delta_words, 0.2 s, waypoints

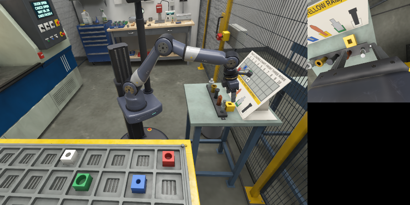R 405 538 718, 22 98 -1, -8 1 -100, 78. Base. Camera 678, -5 61 79, 100 8 0

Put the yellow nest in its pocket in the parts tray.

R right 38 down 44 away 34 tipaway 0 B500500500
